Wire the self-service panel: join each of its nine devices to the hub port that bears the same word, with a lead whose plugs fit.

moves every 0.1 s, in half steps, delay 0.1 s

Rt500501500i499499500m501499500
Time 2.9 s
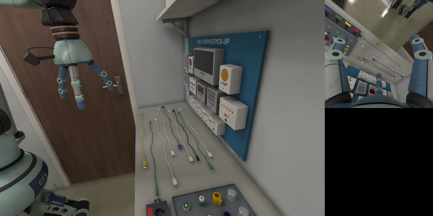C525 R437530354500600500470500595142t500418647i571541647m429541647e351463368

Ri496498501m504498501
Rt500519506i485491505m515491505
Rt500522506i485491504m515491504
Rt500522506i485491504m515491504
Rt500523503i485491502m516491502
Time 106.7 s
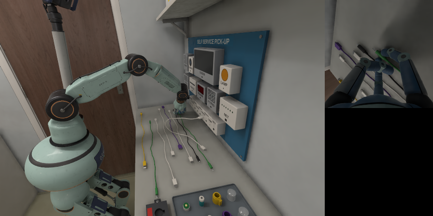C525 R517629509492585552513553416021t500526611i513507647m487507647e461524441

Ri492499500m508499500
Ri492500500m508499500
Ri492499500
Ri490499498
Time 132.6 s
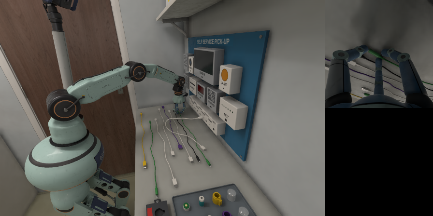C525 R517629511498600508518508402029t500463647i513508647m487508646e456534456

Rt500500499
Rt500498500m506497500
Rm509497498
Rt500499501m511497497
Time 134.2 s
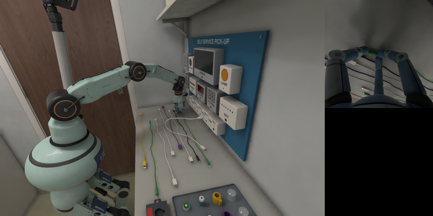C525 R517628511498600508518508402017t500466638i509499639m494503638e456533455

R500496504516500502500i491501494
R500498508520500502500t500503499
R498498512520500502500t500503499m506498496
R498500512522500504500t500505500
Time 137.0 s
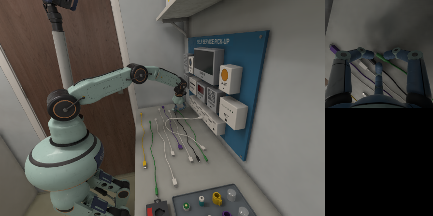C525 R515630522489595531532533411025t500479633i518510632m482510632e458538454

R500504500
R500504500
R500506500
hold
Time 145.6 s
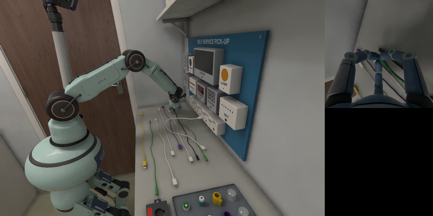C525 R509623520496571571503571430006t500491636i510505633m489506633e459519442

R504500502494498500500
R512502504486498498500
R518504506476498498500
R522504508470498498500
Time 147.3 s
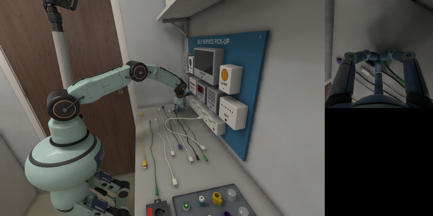C525 R519630522497592538508538408007t500490636i511504633m488505633e458533452

Rt500498499i503503500m497502500
Rt500495499i504503500m495503500
Rt500485499i510507500m489507500
Rt500488499i507505500m494504500
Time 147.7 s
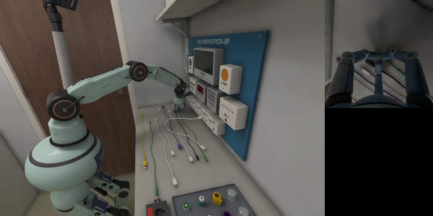C525 R519630522497592538508538408015t500486636i514507633m485508633e458533452

Rt500494498
Rt500500498
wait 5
R500502494498502500500
R500502488496504500500
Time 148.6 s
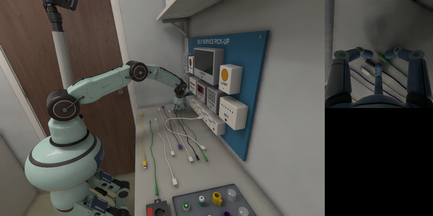C525 R519630522497593538508538408030t500477633i520512633m480511633e458533452

R502504486498504500500
R502508488498504500500
R500510490498504500500
R500508494
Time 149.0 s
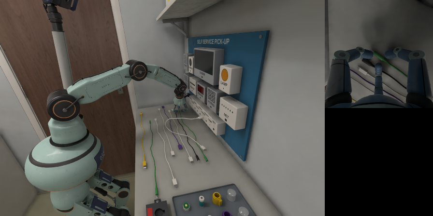C525 R519631520498593536505536407030t500477633i520512633m480511633e458532451

R500504496
Rm501501500
hold
hold
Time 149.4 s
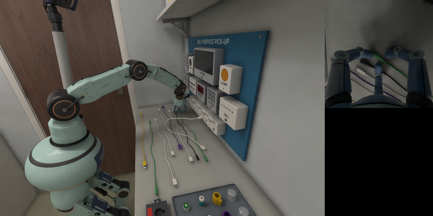C525 R519632519498593536505536407030t500477633i520511633m480511633e458532451

hold
Rt500505500i495498500m505498500
hold
Rt500505500i495497500m505498500
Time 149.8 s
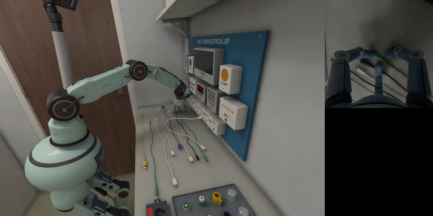C525 R519632519498593536505536407025t500480633i518510633m482510633e458532451

Rt500504500i495497500m505497500
Rt500504500i495497500m505497500
Rt500504500i495497500m505497500
R500504500t500504500i495497500m505497500
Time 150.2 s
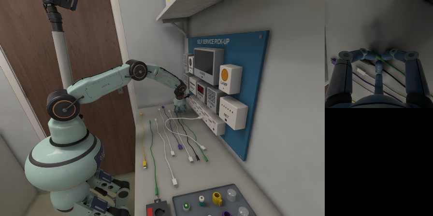C525 R519632519498593536505536407012t500485633i512507633m488507633e458532451

R500504500498500500500t500504500i495497500m505497500
Rt500504500i499499499m500500499
Rt500504500
Rt500504500
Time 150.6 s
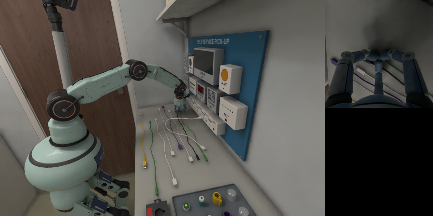C525 R519631518498594535505535407007t500489632i510506634m489506634e458532451

Rt500504501
R498506500500500500500
Rt500503501
R500508500t500503501
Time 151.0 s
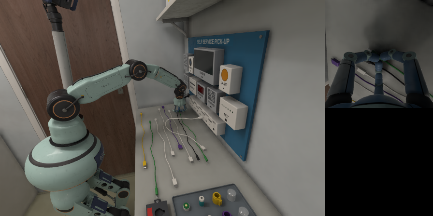C525 R519631519499593536505536407005t500494631i511506634m489506633e458532451

Rt500503501
Rt500503502
hold
Rt500503502
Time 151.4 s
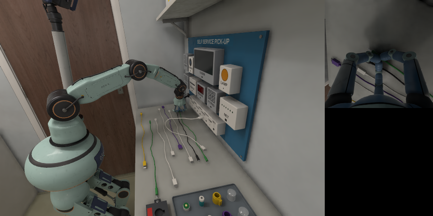C525 R519631519499593536505536407002t500497631i510506633m489507633e458532451

Rt500499501i497498498m502499499
Rt500501500i494496496m505497497
Rt500502499i493495495m506496496
Rt500502499
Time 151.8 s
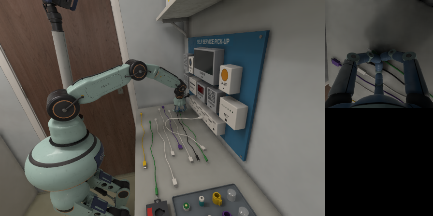C525 R519631519499593535505536407002t500497631i510506633m489506633e458532451

R498508500498500500500t500496501i498499497m502499498
Rt500486503i505503499m495503499
R500508502496500500500t500485502i509506500m491506500
Rt500484503i510506501m491506501
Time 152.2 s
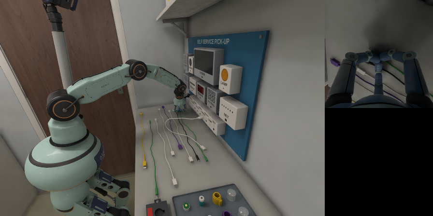C525 R519632518499594534505534406009t500490631i512507632m488507631e458532452

R498502502t500485503i506504501
Rt500488502
Rt500495500m498502501
Rt500502499
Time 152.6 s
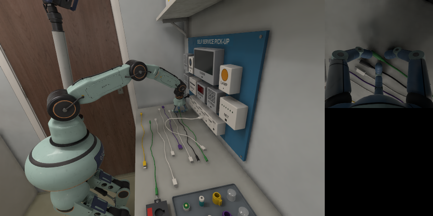C525 R519632518499594533505533406032t500473633i519511633m481511632e458532452

Rt500505499
Rt500504500
R500502500t500506500i496497500m503498501
R500504500m504498500
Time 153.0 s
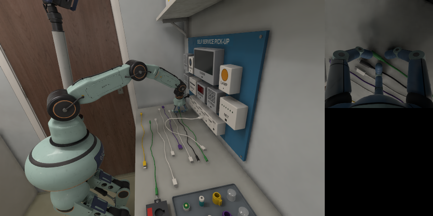C525 R519632518499594533505533406029t500477632i519511633m480511632e458532452

Rt500504500i496497500m504498500
R502506500t500503500i495498500m505498500
R502508500t500503500i495498500m504498500
R500508500t500503501i495498500m504498500
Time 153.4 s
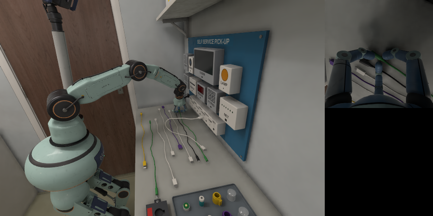C525 R519632519499594533505533406018t500482632i514508633m485509633e458533452

Rt500503501i496497500m505498500
Rt500503501i496497500m504498500
Rt500503501i495497500m504497500
Rt500503501i500500499m500500499
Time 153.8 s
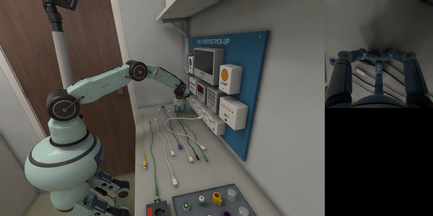C525 R519632519499594534505534406011t500485632i510506634m489507633e458533452

Rt500503501m500500499
Rt500503501
Rt500503502
hold
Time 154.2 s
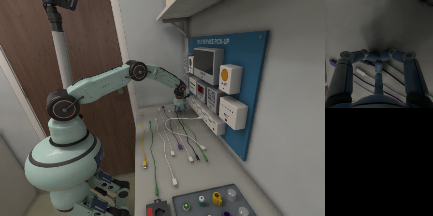C525 R519632519499594534505534406009t500488631i510506633m488506633e458532452

Rt500498501i499499499m501500499
R498512500t500499501i496498498m504498498
hold
Rt500500501i496498498m504498498
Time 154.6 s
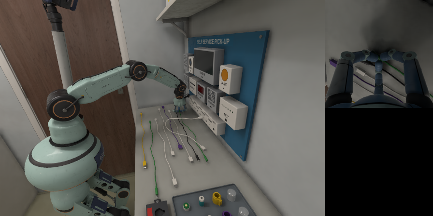C525 R519632519499594534505534406008t500489630i510506632m489506632e458533452

Rt500501501i495497497m505497497
R500506500t500502500i493497496m506497496
R500502500m507497496
R498498502
